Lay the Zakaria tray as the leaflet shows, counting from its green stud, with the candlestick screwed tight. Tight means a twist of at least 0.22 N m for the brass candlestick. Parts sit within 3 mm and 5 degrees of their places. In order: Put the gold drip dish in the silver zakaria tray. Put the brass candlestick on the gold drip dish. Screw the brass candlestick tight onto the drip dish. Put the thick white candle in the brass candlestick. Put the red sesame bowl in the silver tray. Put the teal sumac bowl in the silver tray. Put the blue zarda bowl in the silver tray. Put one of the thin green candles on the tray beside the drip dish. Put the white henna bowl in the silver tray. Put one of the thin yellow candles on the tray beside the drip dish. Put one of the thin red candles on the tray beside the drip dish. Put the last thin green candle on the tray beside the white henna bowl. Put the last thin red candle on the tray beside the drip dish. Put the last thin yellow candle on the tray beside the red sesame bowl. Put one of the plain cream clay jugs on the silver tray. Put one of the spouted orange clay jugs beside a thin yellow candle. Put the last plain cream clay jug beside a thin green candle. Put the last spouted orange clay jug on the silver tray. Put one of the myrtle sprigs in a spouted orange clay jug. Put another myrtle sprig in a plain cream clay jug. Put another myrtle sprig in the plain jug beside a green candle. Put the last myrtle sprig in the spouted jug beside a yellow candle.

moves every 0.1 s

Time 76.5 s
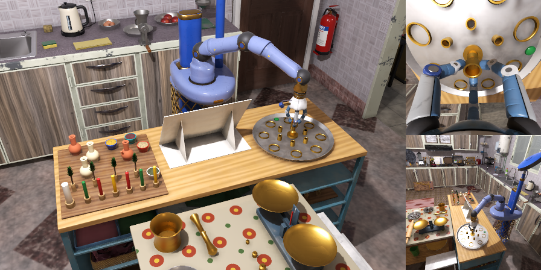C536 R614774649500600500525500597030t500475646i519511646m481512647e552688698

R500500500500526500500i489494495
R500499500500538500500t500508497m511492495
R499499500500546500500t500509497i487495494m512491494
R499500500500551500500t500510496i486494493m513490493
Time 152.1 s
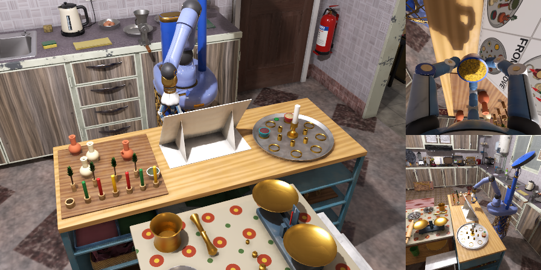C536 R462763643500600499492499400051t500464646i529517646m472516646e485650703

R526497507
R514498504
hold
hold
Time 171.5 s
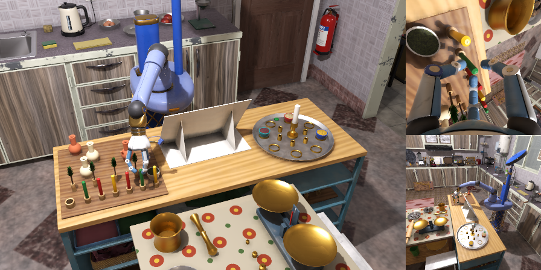C536 R434769553503590456456462418032t500476646i521512647m479512646e448685655

hold
hold
Rt500505500i495497500m504497500
Rt500510500i490494500m509495500
Rt500507500i495497500m505497500
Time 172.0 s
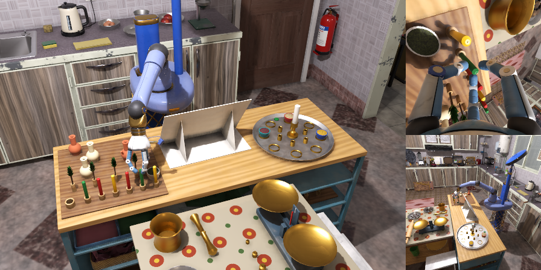C536 R434769553503590456456462418020t500482646i515509647m484509647e448685655

Rt500503499i494497498m505497498
Rt500501500i498498500m502499500
Ri498499499m501500500
Rt500504499i495497498m504498498
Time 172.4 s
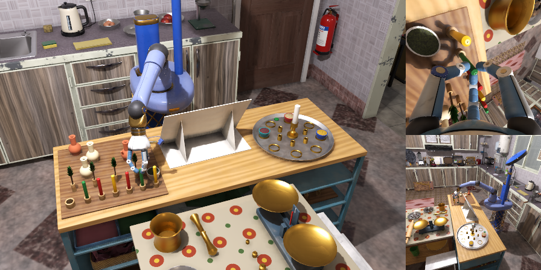C536 R434769553503590456456462418014t500484646i512507646m487508646e448685655

Rt500501500i499499500m501499500
Ri499499500
Rt500503499i496497498m505497498
Rt500507497i491495495m509495495
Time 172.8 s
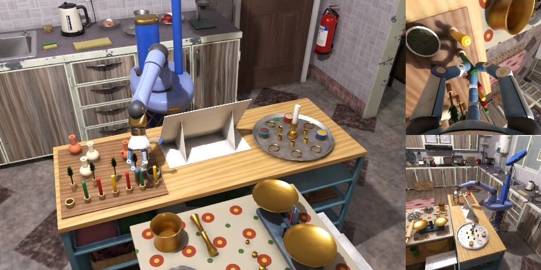C536 R434769553503590456456462418012t500485646i511506646m488507646e448685655

Rt500508496i490494494m510495494
Rm509495495
R500495500i491495495
R500488500
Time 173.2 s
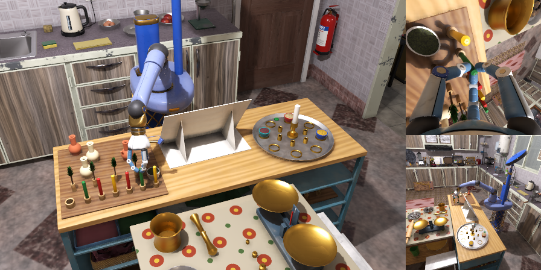C536 R434768553503590457456462418010t500486646i510506645m489507645e448685656

R500478500
R501467501e504489507
R504458502
R509451502
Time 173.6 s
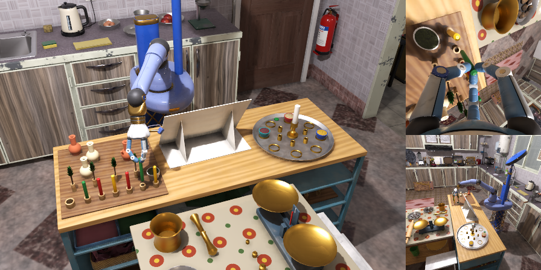C536 R435752553503590456456462419010t500486645i510506645m489507645e449680659

R516449504501498500500
R525452506501495501500
R533458508502493501500
R540466510503492502500
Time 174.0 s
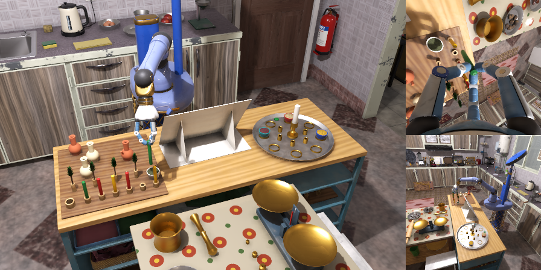C536 R447733556505591458463463415010t500486645i510506645m489507645e452674663

R546473511502492502500
R550480512502492501500
R553486513502492501500
R553491513502492501500
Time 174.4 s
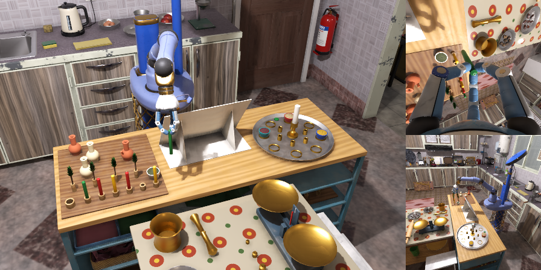C536 R469725561508592462475465410010t500486645i510506645m489507645e459673667

R554495513502492501500
R554497514502492501500
R553499514502492501500
R553501516502492501500
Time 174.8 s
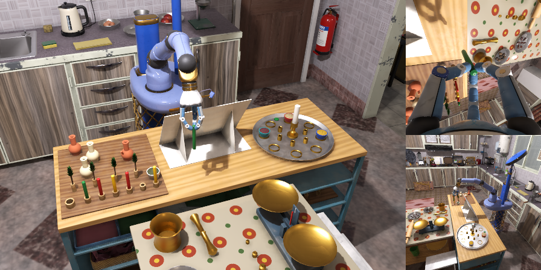C536 R492724567510593465486467407010t500486645i510506645m489507645e467675668

R552501518502492500500
R552501520502492500500
R550501522502492501500e521510506
R549501524501492501500e522508509
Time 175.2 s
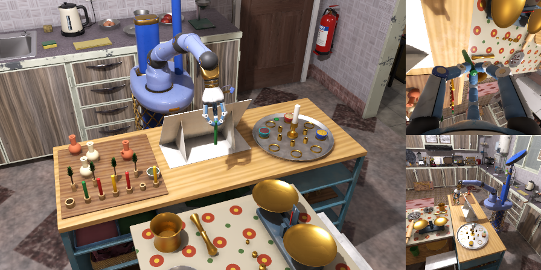C536 R515725576513594469498469405009t500486645i510505645m489507645e475678670

R549501527501492500500e520505510
R547501529502492500500
R545501531502492500500
R544502533501492500500
